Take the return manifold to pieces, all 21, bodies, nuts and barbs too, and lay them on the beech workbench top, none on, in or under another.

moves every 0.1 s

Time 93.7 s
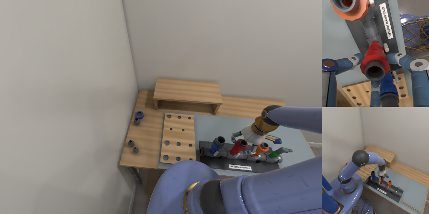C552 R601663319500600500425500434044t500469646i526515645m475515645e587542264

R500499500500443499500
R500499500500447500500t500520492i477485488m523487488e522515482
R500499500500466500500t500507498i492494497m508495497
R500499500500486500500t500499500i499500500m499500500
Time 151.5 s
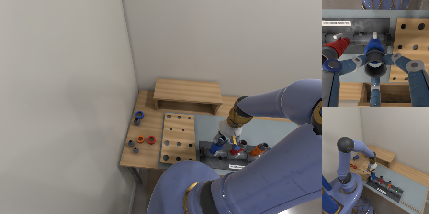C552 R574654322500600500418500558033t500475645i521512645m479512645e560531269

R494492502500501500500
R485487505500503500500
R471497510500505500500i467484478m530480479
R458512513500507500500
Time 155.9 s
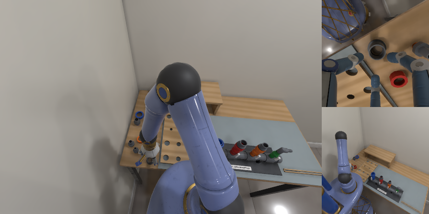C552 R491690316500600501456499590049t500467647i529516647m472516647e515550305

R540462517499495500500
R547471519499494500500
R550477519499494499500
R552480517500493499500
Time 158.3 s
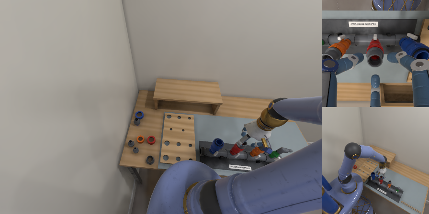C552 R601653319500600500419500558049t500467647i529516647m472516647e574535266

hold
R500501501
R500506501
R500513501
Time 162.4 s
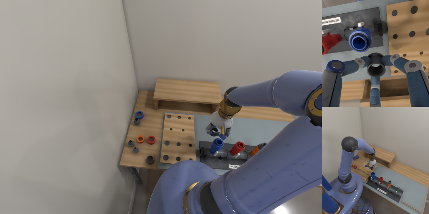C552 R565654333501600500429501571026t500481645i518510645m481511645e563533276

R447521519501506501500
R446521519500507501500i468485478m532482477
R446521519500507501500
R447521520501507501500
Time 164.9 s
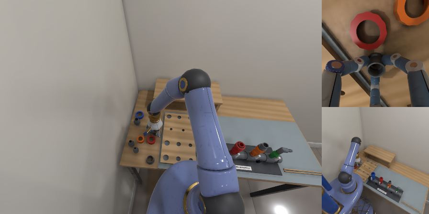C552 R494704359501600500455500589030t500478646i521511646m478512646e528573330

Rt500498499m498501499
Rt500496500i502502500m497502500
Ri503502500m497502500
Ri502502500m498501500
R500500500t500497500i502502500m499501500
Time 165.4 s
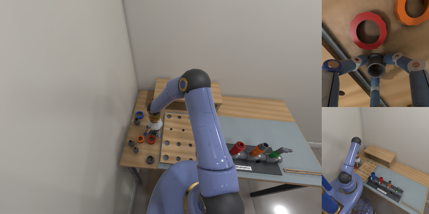C552 R494704359501600500455500589038t500474646i523513646m475514646e528574330

Rt500497501i502502501
Rt500497501m499501501
Rt500498501
hold
Rt500499500
R500498500
R500486500
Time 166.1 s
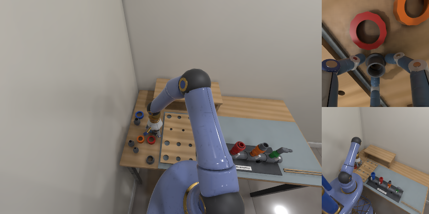C552 R494704359501600500455500589042t500471646i525514646m474515647e528573330

R502472500
R509459498500499500500
R516452495
R527453491499497500500e533465477
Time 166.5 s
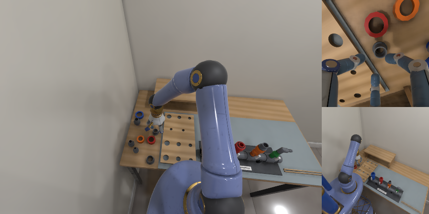C552 R497689358500600501454499589042t500471646i525514646m474515647e534562324

R537458488499496500500e537468475
R546467486499495500500
R549474485499495500500
R552480484499495499500
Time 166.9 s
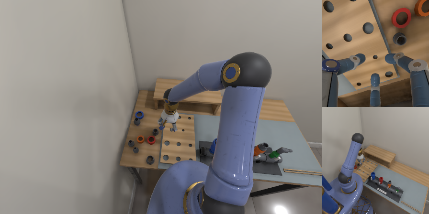C552 R517673351500600501447499585042t500471646i525514646m474515647e549550312

R554482483499495499500
R554483483499494499500
R555483484499494500500
R555484483499494500500
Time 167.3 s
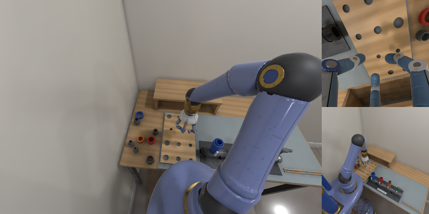C552 R539666344499600501441499580042t500471646i525514646m474515647e560542299

R554484483499495499500
R554484483500495499500
R554483483500495499500e514491466
R554483483499494499500
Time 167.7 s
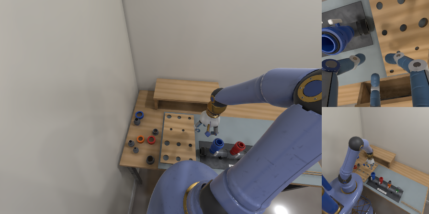C552 R561659337500600501435499576042t500471646i525514646m474515647e567537284

R554483483499494499500
R553484483499495499500
R553483483499495499500
R554483484499495499500
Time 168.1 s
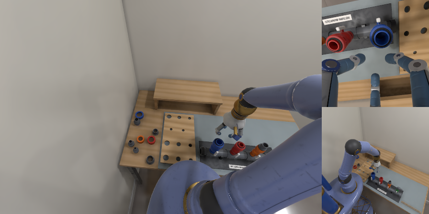C552 R584652330500600500429500570042t500471646i525514646m474515647e570535273

R554483483500494499500
R553484483500494499500
R554483483499495499500
R554484483499495499500e517506486
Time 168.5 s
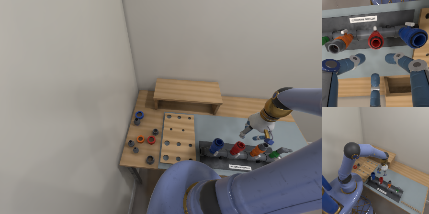C552 R606645323500600500423500564042t500471646i525514646m474515647e573535266

R553488483499495499500
R551501484500495499500
R545516487500495499500
R530528491
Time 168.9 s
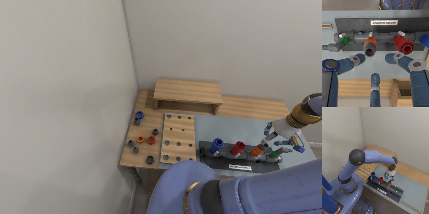C552 R626647317499600500419499558042t500471646i525514646m474515647e584540262

R514530496
R503521500500500499500
R499508501
hold
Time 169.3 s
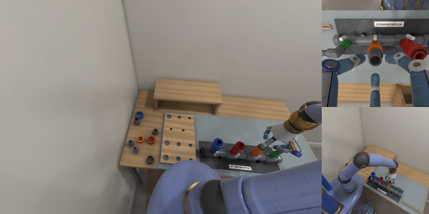C552 R627654316500600500419500558042t500471646i525514646m474515647e590544263

hold
R500507501
R499514501
R499517501
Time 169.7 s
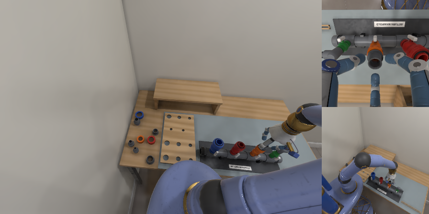C552 R627658317500600500419500558042t500471646i525514646m474515647e591545264

R499514501
R499509500
hold
R500500500
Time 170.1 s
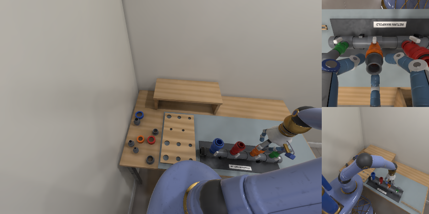C552 R627661317500600500419500558042t500471646i525514646m474515647e593546265

Rt500502500i498499500m503499500
Rt500508500i493496500m508496500
Rt500512500i490494500m511494500
Rt500504500i498499500m502498499
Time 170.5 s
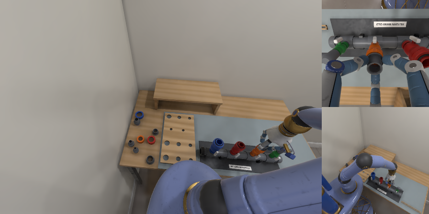C552 R627661317500600500419500558030t500477647i520511647m480512647e593546265

Rt500508497i489494495m511493495
Rt500517491i479488487m522487486
Rt500526485i469482477m532481477
Rt500524486i472484480m529483479
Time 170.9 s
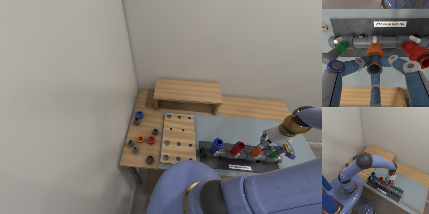C552 R627661317500600500419500558021t500480645i515509645m484510645e593546265

Rt500518491i480488488m522487486
Rm521486486
hold
Rm521485486
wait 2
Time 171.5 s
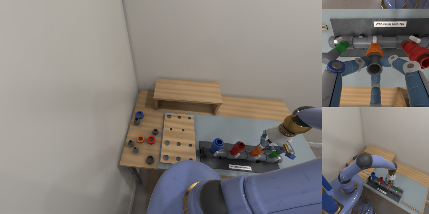C552 R627661317500600500419500558021t500480645i515509645m484510645e593546265

R500498500
R500496500
R500494500
R500493500
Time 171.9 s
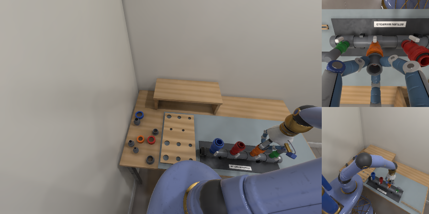C552 R627660317500600500419500558021t500480645i515509645m484510645e592545264

R500491500
R500491500m520484487
hold
R500498500
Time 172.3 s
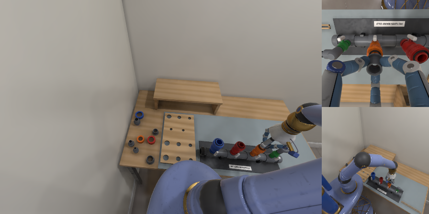C552 R627657317500600500419500558021t500480645i515509645m484510646e591544264

hold
hold
R497486500
R492472501
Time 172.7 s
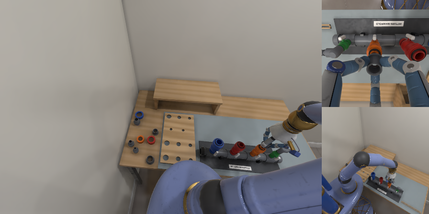C552 R626653317500600500419500558021t500480646i515509645m483509646e589543263

R477467504500502500500
R463472507500504500500t500521489i478486485m524483483
R452484510500505501500t500524487i475484483m527481480
R446497511500506501500t500526484i472483479m530480476e471488505
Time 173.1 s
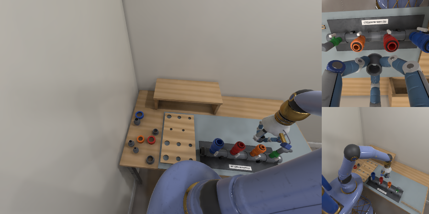C552 R611644320501600500422500563021t500480645i515508645m483509646e575536263

R445506511500506501500
R444511509500506501500i473483480
R444513509500506501500t500526485
R444513508500506501500
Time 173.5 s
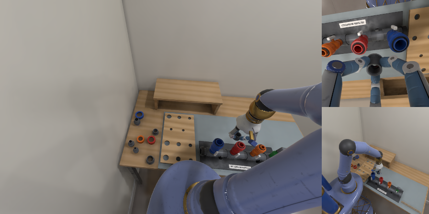C552 R588648324501600500428501570021t500481645i514509644m484510645e565532266

R445513508500506501500
R445513507500506501500
R444513507501506502500m529478477
R444513506501505502500
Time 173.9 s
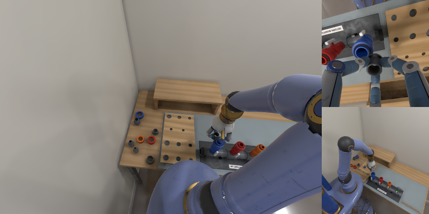C552 R568653326501600500434501575021t500481645i514509644m484510646e559531271

R443513506500505501500
R444513506500506501500
R444513505500506502500e500505522
R444513504501506502500e498507526
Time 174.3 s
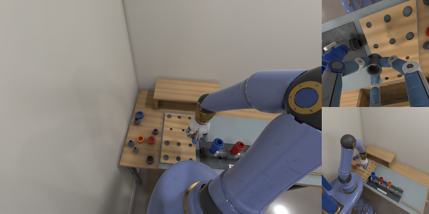C552 R542659328501600500441501581021t500481645i514509644m483509646e557533278

R443513503501506501500e493508529
R443513503500506501500i475482480
R443513502500506502500
R444514502500506502500
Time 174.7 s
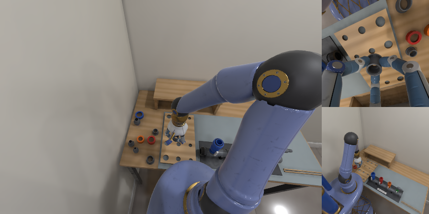C552 R519664329501600500448501586021t500481645i515508644m483509646e552536291

R446518501500505501500
R448523500500505501500
R453531500500505501500
R461539499501504501500i474485481m529478476
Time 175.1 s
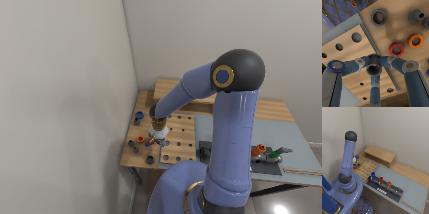C552 R500673330501600499454501589021t500481645i515507644m483509646e539544305

R471547499501503501500
R481550499
R490549500
R497545500e469530518
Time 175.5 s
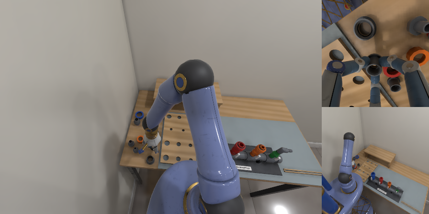C552 R491696329501600500457501590021t500481645i515507644m483509646e522557317

R500535500e477524512
R501524500e482517506
R501512500e488508501
R501504500500500500500t499526484i474486482m530477476e495502500
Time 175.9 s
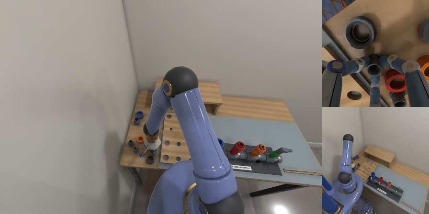C552 R491704329500600500457500590021t500481645i515507644m483509645e515564321

R501501501t499523487i477488485m526479480
Rt499526485i474486482m529477476
Rt499526485
Rt500520489i480489487m524483483
Rt500507497i493496497m509493496
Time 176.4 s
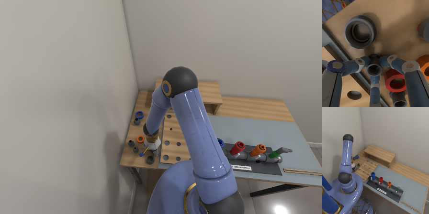C552 R491705329501600500457500590021t500481645i515507644m483509646e515565320

Rt500499500i501500500m500500501
Rt500499500i501501500m499500500
Rt500499500i501501500m499501500
Rt500498500i501501500m498501499
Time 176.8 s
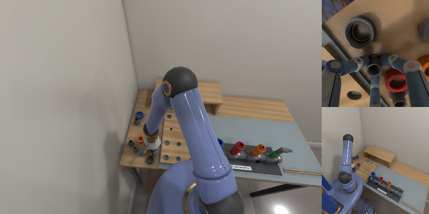C552 R491705329500600500457500590025t500478645i517508645m481510646e515565320

Rt500497500i502501500m498501500
Ri502501500m498501500
Ri503502500m498501500
Rt500499500i504503501m498501500
Rt500498500i504503501m498501500
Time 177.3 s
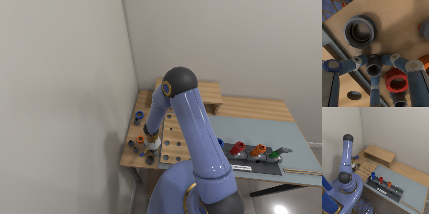C552 R491705330500600500457500590032t500475646i520510645m478512646e515565320

Rt500498501i503503501
Ri502502501m499501500
hold
hold
R501490500
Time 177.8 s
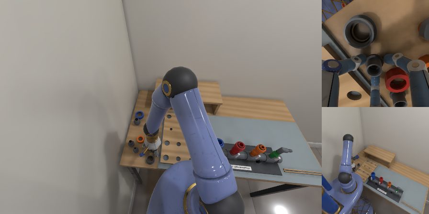C552 R491705330500600500457500590037t500473646i523513646m477513646e515565320

R503480500
R513471499500498500500
R522467498500496500500
R529465497500495500500
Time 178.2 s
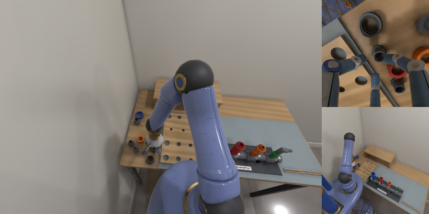C552 R495696329500600500455500589037t500473646i523513646m477513646e525556317

R533465497500495500500
R533465498500494500500
R533466498499494499500
R530470498499495499500
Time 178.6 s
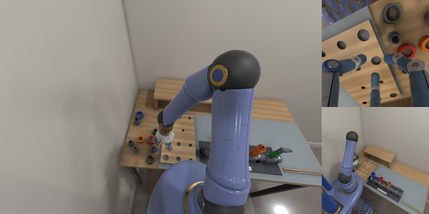C552 R509679328500600501447499585037t500473646i523513646m477513646e541545307

R526474498499496500500
R515485498499497500500
R506495499
hold
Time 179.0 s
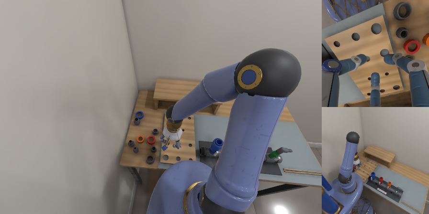C552 R516672327500600500444500583037t500473646i523513646m477513646e549540300

R500500501
Rt500499500i501501500
Rt500492503i507504503m493504503
Rt500478505i522513505m478513505
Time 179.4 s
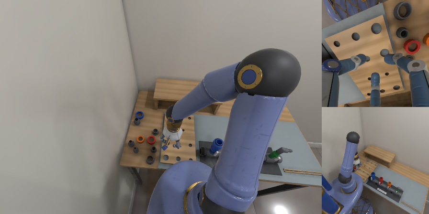C552 R516672327500600500444500583040t500471647i524514647m476514647e549540300

Rt500461503i537522503m464521503
Rt500456498i540523498m461522498
Ri529516495m471517495
Rt500482496
